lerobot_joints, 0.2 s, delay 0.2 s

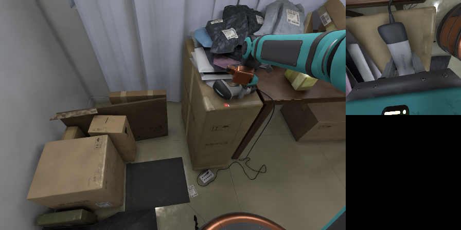R joints 3 12 106 0 61 -103, 736 -37 763, 0 0 -100, -99 -17 0, 40. Camera 181 295 1335, 61 -3 -79, -6 -100 -1
{"j1.pos": 3.2, "j2.pos": 12.2, "j3.pos": 106.3, "j4.pos": 0.2, "j5.pos": 61.3, "j6.pos": -103.0, "grip.pos": 37}

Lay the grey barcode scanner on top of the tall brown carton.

{"j1.pos": 3.2, "j2.pos": 12.2, "j3.pos": 106.4, "j4.pos": 0.2, "j5.pos": 61.3, "j6.pos": -102.9, "grip.pos": 62}
